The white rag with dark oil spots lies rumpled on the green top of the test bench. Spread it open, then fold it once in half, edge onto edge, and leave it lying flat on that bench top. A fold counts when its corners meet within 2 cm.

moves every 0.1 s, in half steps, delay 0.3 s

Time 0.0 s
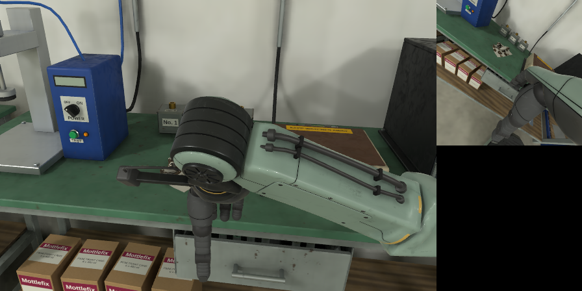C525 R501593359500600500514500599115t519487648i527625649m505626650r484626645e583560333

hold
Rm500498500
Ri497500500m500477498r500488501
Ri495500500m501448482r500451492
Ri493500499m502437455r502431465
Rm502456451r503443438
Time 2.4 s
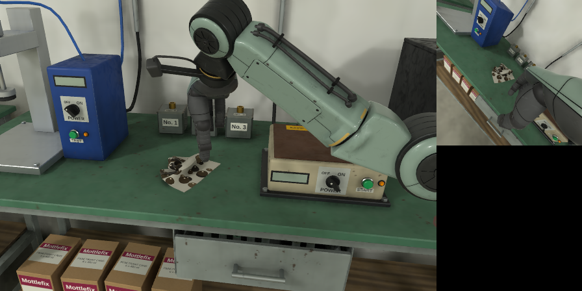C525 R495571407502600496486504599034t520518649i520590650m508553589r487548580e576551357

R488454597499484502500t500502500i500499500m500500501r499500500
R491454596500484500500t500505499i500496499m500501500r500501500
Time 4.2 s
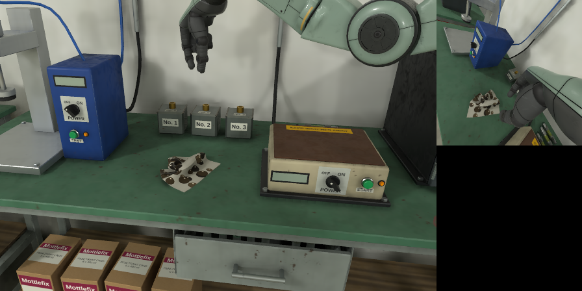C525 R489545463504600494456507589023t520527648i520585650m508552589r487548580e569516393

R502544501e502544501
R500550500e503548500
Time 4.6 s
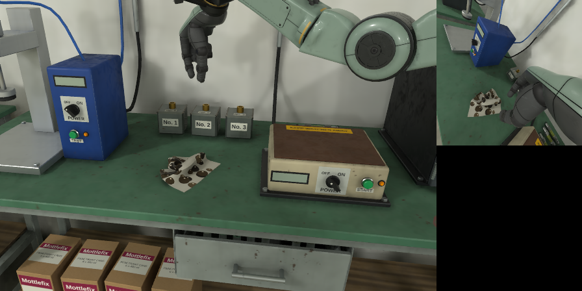C525 R489552462504600494456507589023t520527648i520585650m508552589r487548580e569523393

R500544500e500546500
R501544498e500546500
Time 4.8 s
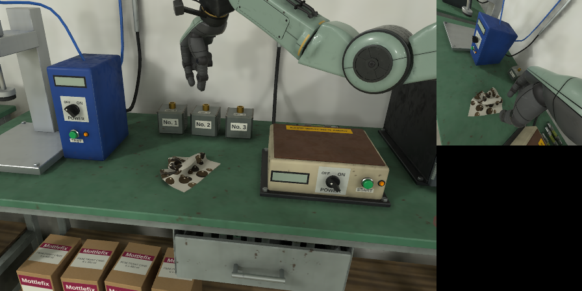C525 R489557462504600494456507589023t520527648i520585650m508552589r487548580e569528393

R501546498e501546498
R500540500e500542500
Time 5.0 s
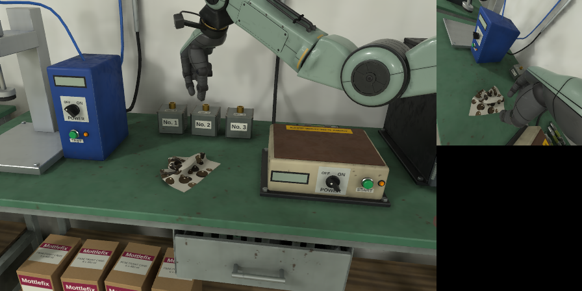C525 R489564462504600494456507589023t520527648i520585650m508552589r487548580e569534393

R500540500e500542500
R500542500e500544500
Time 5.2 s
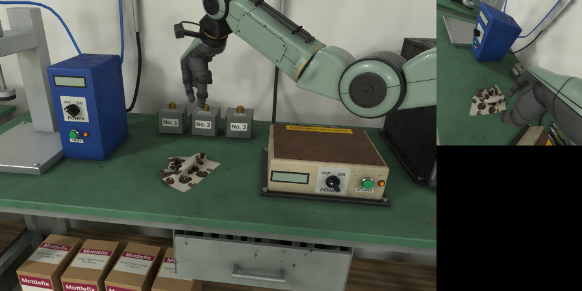C525 R489568462504600494456507589023t520527648i520585650m508552589r487548580e569539393

R500544500e500544500
R500544500e500544500
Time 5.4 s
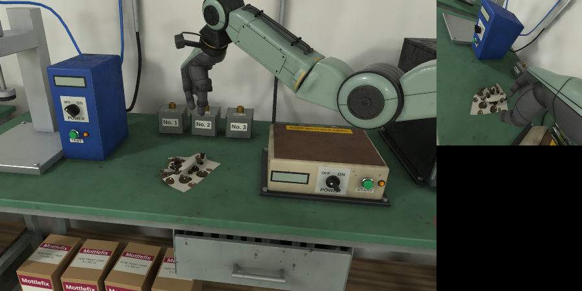C525 R489573462504600494456507589023t520527648i520585650m508552589r487548580e569543393

R500544500e502544501
R500544500e502544501
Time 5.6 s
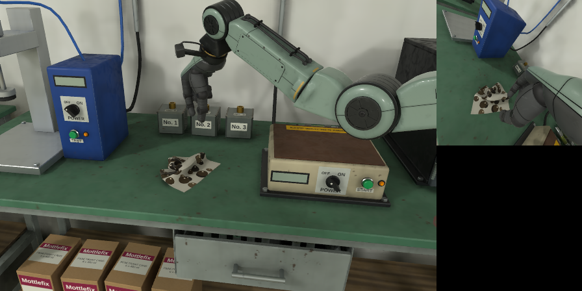C525 R489578462504600494456507589023t520527648i520585650m508552589r487548580e569548393

R501542498e502544501
R503542500e502544501
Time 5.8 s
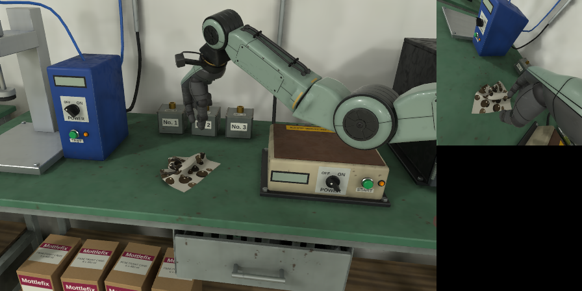C525 R489583462504600494456507589023t520527648i520585650m508552589r487548580e569553393

R500542500e500542500
R500540500e500542500
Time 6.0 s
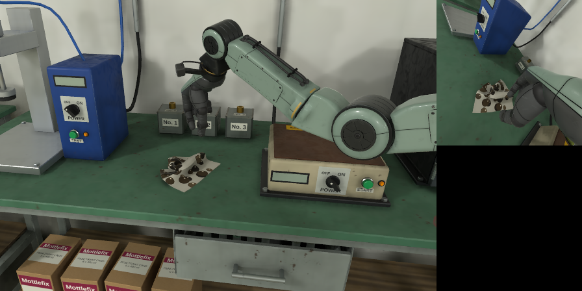C525 R489588462504600494456507589023t520527648i520585650m508552589r487548580e569558393

R500540500e500542500
R500542500e502544501
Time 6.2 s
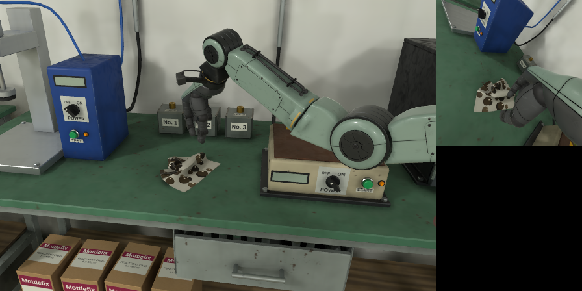C525 R489593462504600494456507589023t520527648i520585650m508552589r487548580e569563393

R500544500e500544500
R500544500e500546500
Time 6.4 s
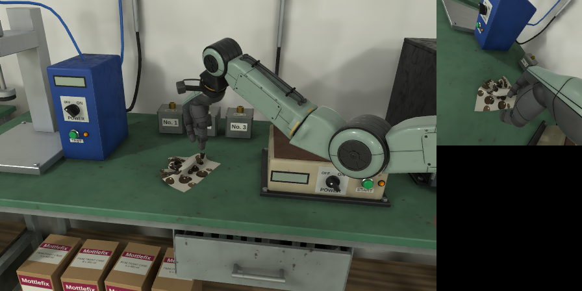C525 R489597462504600494456507589023t520527648i520585650m508552589r487548580e569568393

R500544500e502546501
R500540500e500544500
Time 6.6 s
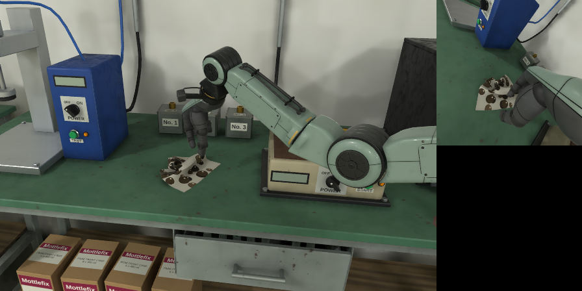C525 R489602462504600494456507589023t520527648i520585650m508552589r487548580e569572393

R500534500e499540502
R502526501e499532502
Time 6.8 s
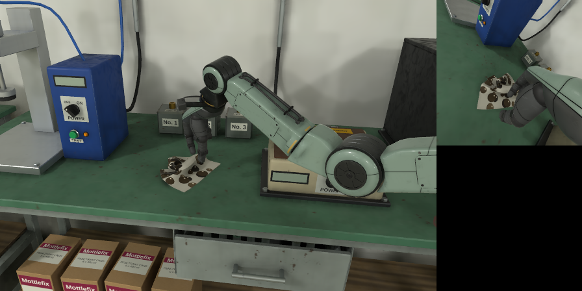C525 R489607462504600494456507589023t520527648i520585650m508552589r487548580e569577393

R503516500e500520500
R501506498e500508500
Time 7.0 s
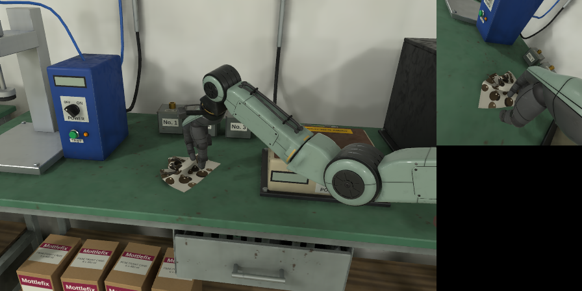C525 R489612462504600494456507589023t520527648i520585650m508552589r487548580e569582393

hold
R500502500
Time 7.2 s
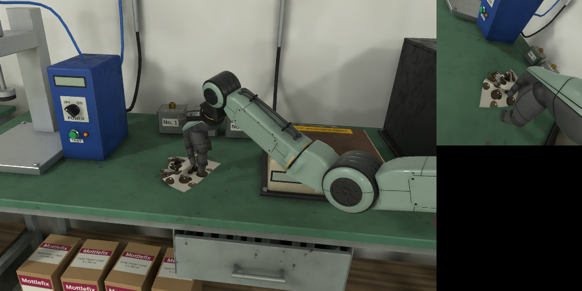C525 R489615462504600494456507589023t520527648i520585650m508552589r487548580e569586393

hold
hold
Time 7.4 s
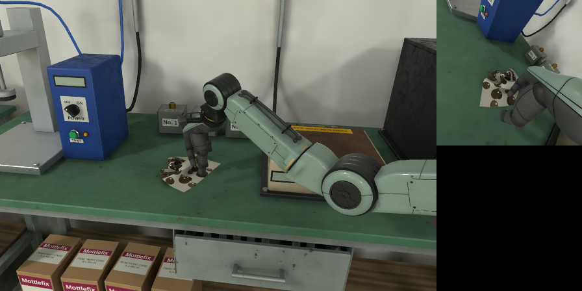C525 R489616462504600494456507589023t520527648i520585650m508552589r487548580e569587393

R500504500
R506520499
R512536501
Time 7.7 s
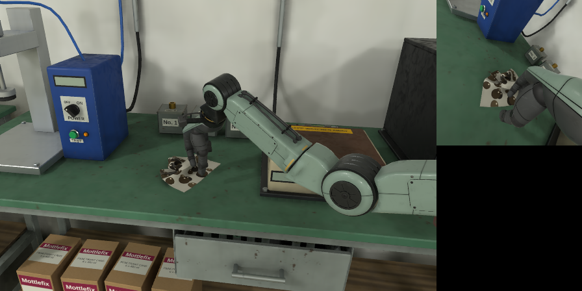C525 R489616462504600494456507589023t520527648i520585650m508552589r487548580e569587393

R510540502
R506534502
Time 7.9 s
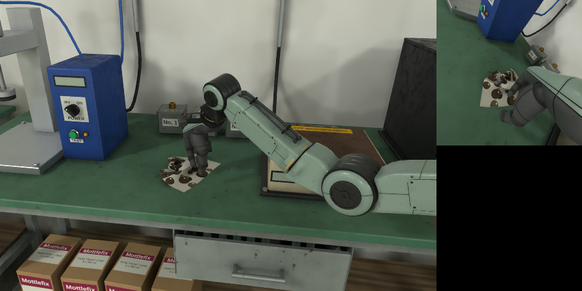C525 R489616462504600494456507589023t520527648i520585650m508552589r487548580e569587393

R503530500
R503526500
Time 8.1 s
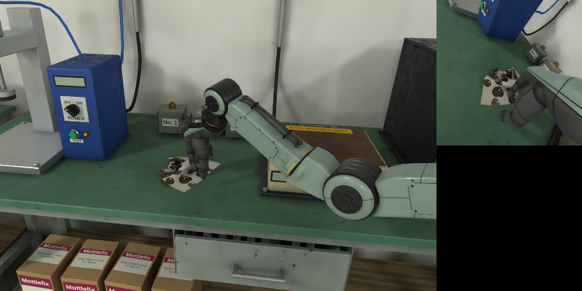C525 R490620462504600494456507589023t520527648i520585650m508552589r487548580e570590393

hold
R505508496
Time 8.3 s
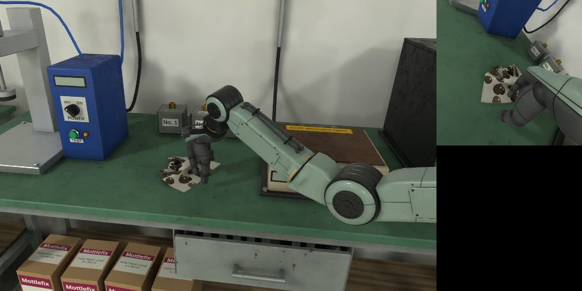C525 R491624463504600494456507589023t520527648i520585650m508552589r487548580e571592392

R522508486
R541506473
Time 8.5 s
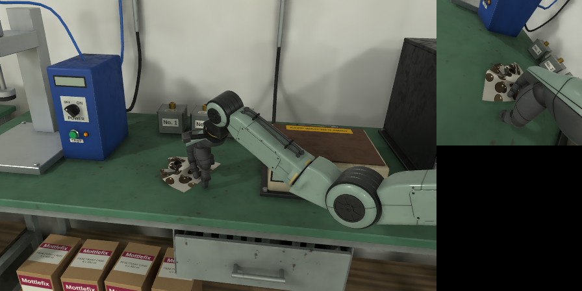C525 R491626463504600494456507589023t520527648i520585649m508552589r487548580e571594392

R554506465i499500501
R558508463
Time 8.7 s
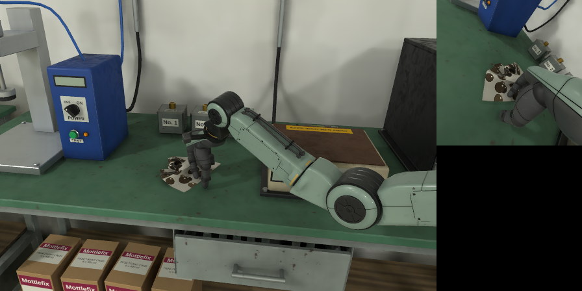C525 R491626462503600494456507589023t520527648i520585650m508552589r487548580e572594392

R558508463
R558508463
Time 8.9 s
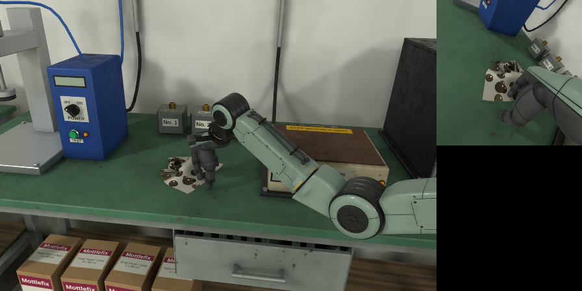C525 R495626460503600495455506589023t520527648i520586650m508552589r487548580e574600390

R558508463
R555508463i500497499
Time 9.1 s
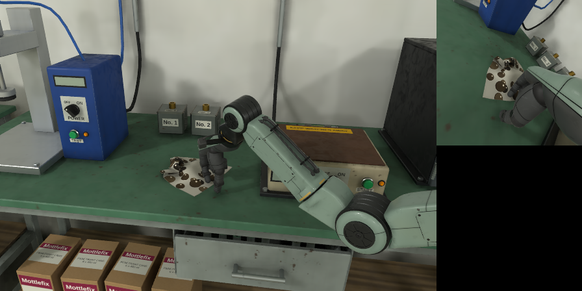C525 R501626456502600495455505589024t520527648i519587650m508552589r487548580e578607388

R549510466
R540506472
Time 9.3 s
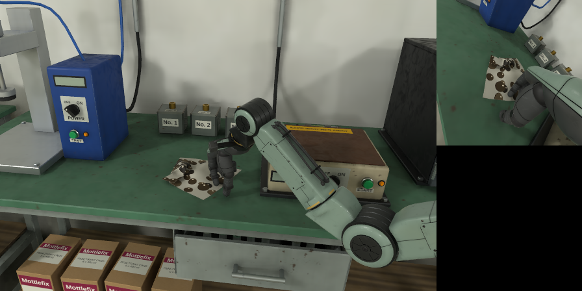C525 R507626452502600495455505589024t520527648i519587651m508552589r487548580e581613385

R521482483
R497458498497504498500
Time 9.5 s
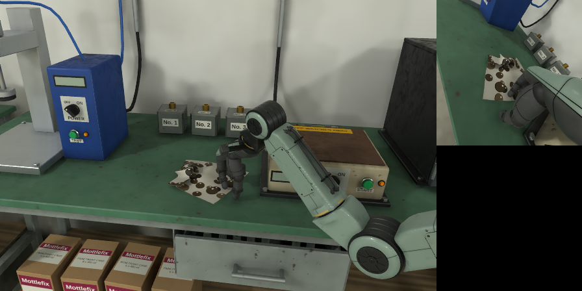C525 R513626448502600495455505589024t520527648i519587650m508552589r487548580e584618383

R461454507497514500500
R434468510496524502500i500501500
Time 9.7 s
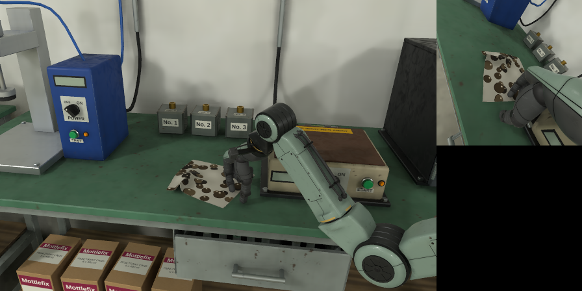C525 R517626444502600495455505589024t520527648i520586650m508552589r487548580e587621381

R418480513497528505500
R414488515498530506500
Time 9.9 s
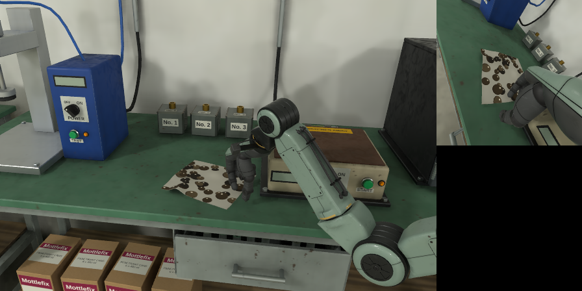C525 R517622444503600494457506590023t520527648i520585650m508552589r487548580e585619382

R416492515498530506500
R424494515500528507500
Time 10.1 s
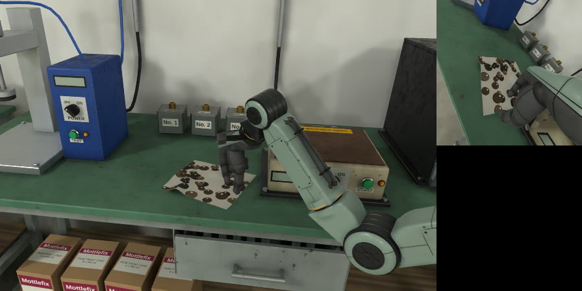C525 R510618445501600492465508593023t520527648i520585650m508552589r487548580e579612384

R430494512500524507500
R439494511501520506500
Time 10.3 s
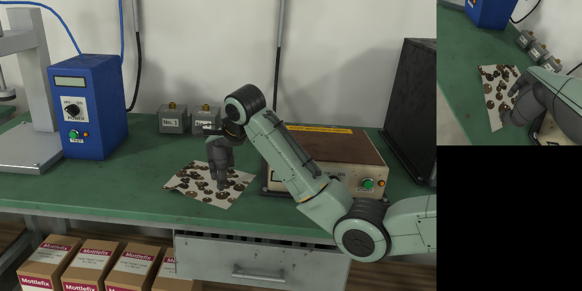C525 R501617447499600491475508597024t520526648i520586650m508552589r487548580e573605384

R458496507502514504500
R482498502
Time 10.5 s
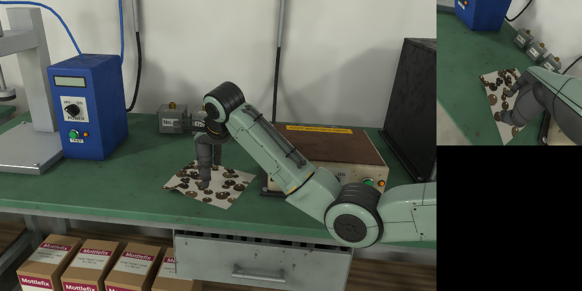C525 R492616448496599490486509599024t520526648i520586650m508552589r487548580e568596384

R497500500500502503500
hold
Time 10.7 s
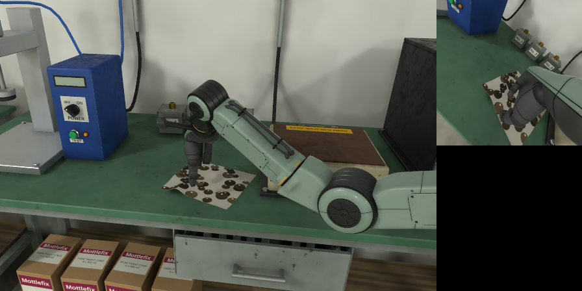C525 R485616450494599490493509599024t520526648i520586650m508552589r487548580e564588384

hold
hold
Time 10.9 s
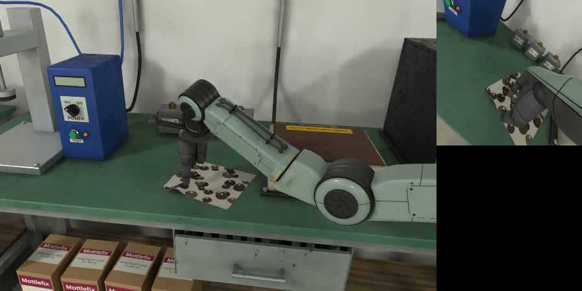C525 R482616450493599491496509600024t520526648i520586650m508552589r487548580e562585384

R498518503
R495538507
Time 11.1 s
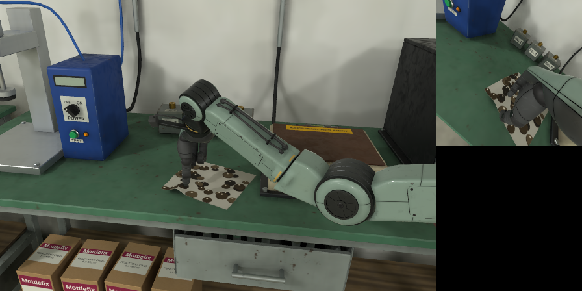C525 R483616450492599490496509600024t520526648i520586650m508552589r487548580e562586384

R494542505
R495534504
